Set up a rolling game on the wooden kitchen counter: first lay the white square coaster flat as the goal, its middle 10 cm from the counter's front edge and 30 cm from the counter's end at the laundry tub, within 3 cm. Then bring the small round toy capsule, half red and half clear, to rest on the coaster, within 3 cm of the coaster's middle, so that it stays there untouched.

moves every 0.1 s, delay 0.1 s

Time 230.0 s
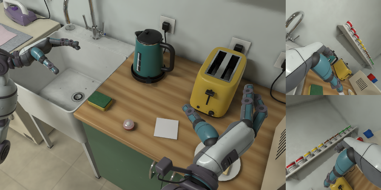C548 R542602336501512599592461503119t521487652i530630654m506630655e544711238 L424642426593513465463514408119t521513652i530370654m506370654e328741379

hold
L506503497500499501500t500497501i500503501m500504500
L516507492501498503500t500493501i500507501m500507500
L528513486502496506500t500490501i500510501m500510500
L538517482502494508500t500490500i500510500m500510500
L543520479502493508500t500490500i500509500m500511500e520503500
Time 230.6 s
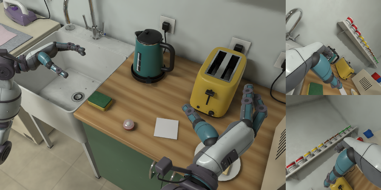C548 R542602336502512599592461503119t521487652i530630654m506630655e544711238 L433646422593520470467514407104t522504653i530380655m506379654e329741379

L545521478502493508500t500490500i500510500m500511500e525503500
L545521478502493509500t500489500i500510500m500511500e527501501
L545521478502493509500t500489500i500510500m500511500
L545521478502493509500t500489500i500510500m500511500
L545521478502493510500t500490500i500511500m500510500
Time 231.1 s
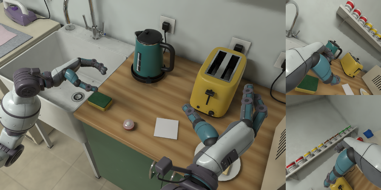C548 R542602336502512599592461503119t521487652i530630654m506630655e544711238 L458658411592535483477512403071t522488653i530396655m506397654e342743379

L545520478503494509500t500490500i500511500m500510500
L545521478503494509500t500491500i500505500m500505500
L545521478502493509500t500498500i500505500m500505500
L545521479502493509500t500498500i500504500m500504500e540493498
L546521478502493509500t500501500i500502500m500501500e532483508
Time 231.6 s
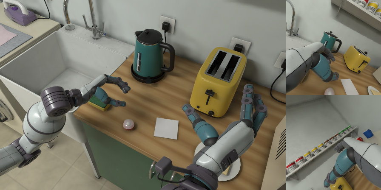C548 R542602336502512599592461503119t521487652i530630654m506630655e544711238 L483671399586551496487513402048t522477653i530408655m506408654e363742378

L546521478502493510500t500493499i500505499m500502499e527475515
L545521479502493509500t500499500i500501500m500501500e525466520
L545522479502494509500t500498500i500502500e526462520
L543524480502494509500i500498500e535472508
L542525481502494509500e542485493
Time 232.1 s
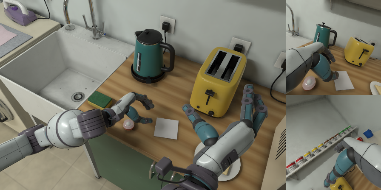C548 R542602336502512599592461503119t521487652i530630654m506630655e544711238 L508683388576564509498516401042t522474653i530412655m506411654e379728385

L536524483502495508500e537494487
L526519487e524498488
L514512493500499502500
L505504498
hold
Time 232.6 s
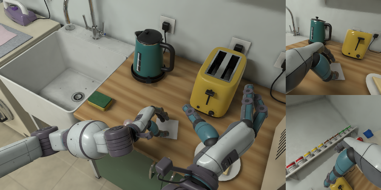C548 R542602336502512599592461503119t521487652i530630654m506630655e544711238 L522693382569571515503518402042t522474653i530411654m506411654e395724381

hold
L500500501
L504502505
L508504509
L507508508
L505512506
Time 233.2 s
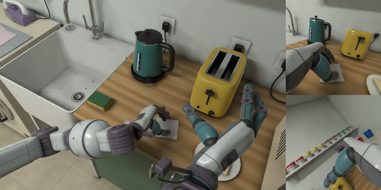C548 R542602336502512599592461503119t521487652i530630654m506630655e544711238 L524695384569571514503517402042t522474653i530411654m506411654e395724380

L502513503
L500510501e495504500
L500508500t498501500e496501501
hold
Lt496502500
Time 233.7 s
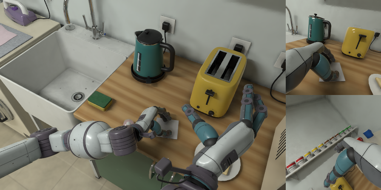C548 R542602336502512599592461503119t521487652i530630654m506630655e544711238 L525698385569571515503518402041t524472653i530411654m507410654e394726380

Lt495502500m499501500
L500507501
L493506502t494503500
L484504504m498501500
L473504506t493503500e479505507
L465505507499500502500e473506509
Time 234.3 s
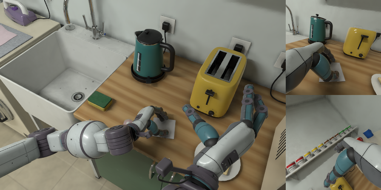C548 R542602336501512599592461503119t521487652i530630654m506630655e544711238 L520698386569571515503518402041t523473653i530411654m506411654e391727381

L463505507t493503500e470506509
L465505506500499502500t493503501e471506508
L472505505e477504505
L480505504499500502500t492503500m500500501
L489506503
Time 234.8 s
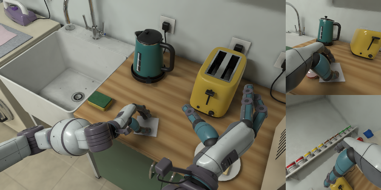C548 R542602336501512599592461503119t521487652i530630654m506630655e544711238 L503697389569571515503517402041t523473654i530411654m505411654e377729385

L496506502500500502500
L500506501
Lt492503500
L500504501t492504499i500499500m500498500
L497491501500502501500t491508499i500495500m501494500
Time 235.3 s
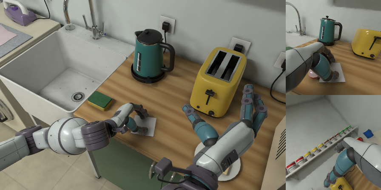C548 R542602336501512599592461503119t521487652i530630654m506630655e544711238 L501697389568572514503517401042t522473654i530410655m505411655e375730385

L493476501499503502500t491513499i500492500m501489500e503487509
L483466501498504502500t500513500i500490500m500489500e499483513
L473467500497506501500t506509500i500490500m500490499e491486512
L465481500496506501500t507507500i500489500m500491499e477496510
L462495501496506502500t504505500i500492500m500493500e469503506
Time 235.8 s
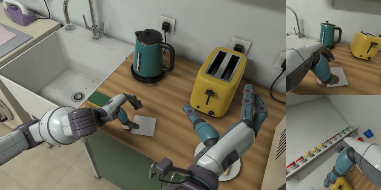C548 R542602336501512599592461503119t521487652i530630654m506630655e544711238 L492684389567574506495513401071t519489653i530398655m506397654e374724390

L469505501497505502500e470507502
L480509500498503501500e477508500
L491506500
hold
hold
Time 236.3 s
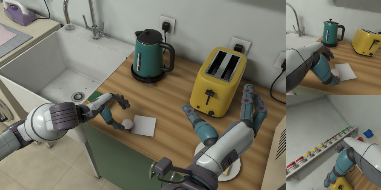C548 R542602336501512599592461503119t521487652i530630654m506630655e544711238 L480686389566575500489509401081t521493653i530391655m506391655e361727391

hold
L503508499t500496500i500502500m500502500
L506515498t500493500i500505500m500505500
L507520498i500505500
L506520498t500494500i500505500m500505500
L504517499t500496500i500505500m500505500
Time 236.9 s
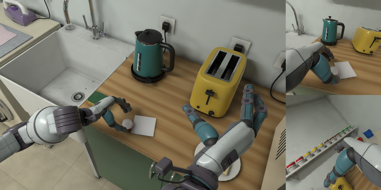C548 R542602336501512599592461503119t521487652i530630654m506630655e544711238 L482692388566575500489509401071t521487653i530396655m506395655e360730389

L502512500t500496500i500505500m500505500e494504497
L501507500t500496500i500505500m500505500e495501500
Lt500496500i500505500m500505500
Lt500497500i500505500m500505500
Lt500496500i500505500m500505500
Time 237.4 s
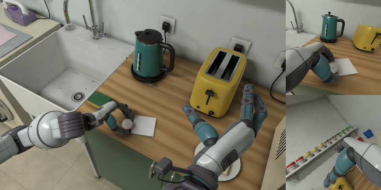C548 R542602336501512599592461503119t521487652i530630654m506630655e544711238 L483697388566575500489509401057t521481653i530403655m506403655e358732387

Li500505500m500505500
Lt500496500i500505500m500505500
Lt500497500i500505500m500505500
Lt500496500i500505500m500505500
Lt500496500i500505500m500505500
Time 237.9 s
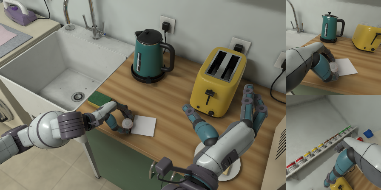C548 R542602336501512599592461503119t521487652i530630654m506630655e544711238 L483697388566575500489509401044t521476653i530411655m506411655e358732387

Lt500501500i500505500m500501500
Lt500499500i500501500m500501499
Lt500495499i500502499m500502499
Lt500493499
L500499500
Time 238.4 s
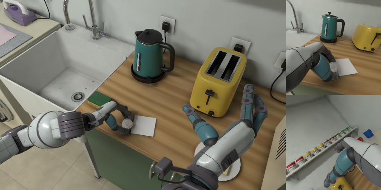C548 R542602336501512599592461503119t521487652i530630654m506630655e544711238 L483697388566575500489509401041t521476653i530415655m506414654e358732387

L502492500i500503500
L503485500m500503500
L504483500t501494499m500503499
L503484500i500503499
L501491500
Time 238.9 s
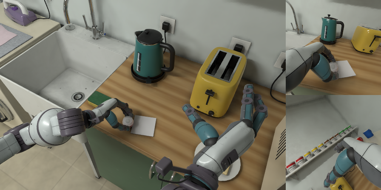C548 R542602336502512599592461503119t521487652i530630654m506630655e544711238 L484692388566575500489509401040t521475653i530415655m506414655e362730388

hold
hold
L509500501500498500500
L518500502500496500500e518495499
L527502502500494500500e526493498
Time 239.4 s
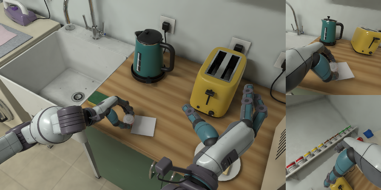C548 R542602336502512599592461503119t521487652i530630654m506630655e544711238 L486690388566575500490509401040t522475653i530415654m506414654e365728389

L531504503500493500500e530495495
L527508502500493500500e525497494
L519512502500494500500e513494500
L510513501e500493505
L503511501e494495506
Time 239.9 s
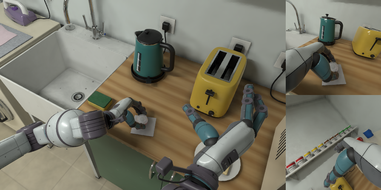C548 R542602336502512599592461503119t521487652i530630654m506630655e544711238 L500693390565576508502508400040t522475653i530415654m506414654e377725388

Le495497504
L499502500
hold
hold
Lt499495500i500502500m500502500
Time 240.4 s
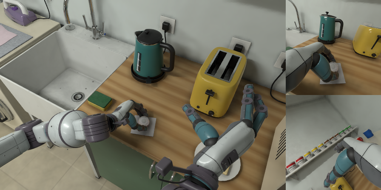C548 R542602336502512599592461503119t521487652i530630654m506630655e544711238 L501696390565575508502509400040t522475653i530415654m506414654e376724389

L499500500t500498500i500501500m500501500
Lt500501500i500499500m500499500
hold
Lt500501500i500499500m500499500
Lt500501500i500499500m500499500
Lt500503500i500497500m500497500
L499499500t500506500i500491500m500492500
L494492500t500507500i500489500m500490500
L489482500
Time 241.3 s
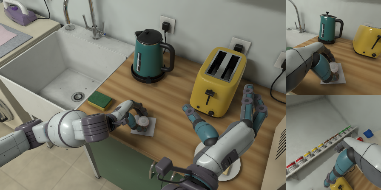C548 R542602336501512599592461503119t521487652i530630654m506630655e544711238 L500696390565575508502508400053t522480653i530408655m506407655e376724389

L486469504t500501500e501484509
L486460511e502477513
L491457521e504473515
L497459529e505473514
L503461536e505472512
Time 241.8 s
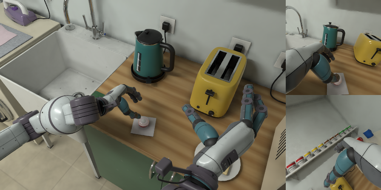C548 R542602336502512599592461503119t521487652i530630654m506630655e544711238 L494677396565575508502508400060t522483653i530402655m506401655e376715395

L505464536e505473511
L504472529e504479508
L503480521501499499500e503486505
L502489511
hold
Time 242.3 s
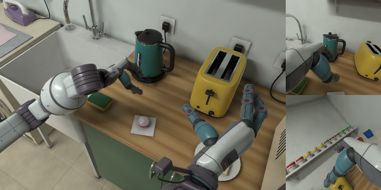C548 R542602336502512599592461503119t521487652i530630654m506630655e544711238 L495661412565575508503508400060t522483653i530402655m506401655e378703400

hold
L500501500
hold
hold
hold
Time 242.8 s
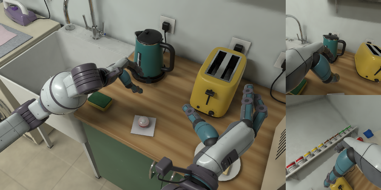C548 R542602336501512599592461503119t521487652i530630654m506630655e544711238 L496661412565575509503509400060t522483653i530402655m506401655e379702400

hold
hold
hold
hold
hold
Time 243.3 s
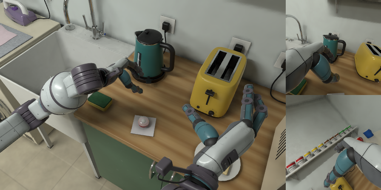C548 R542602336501512599592461503119t521487652i530630654m506630655e544711238 L496661412565575509503509400060t522483653i530402655m506401655e379702400

done
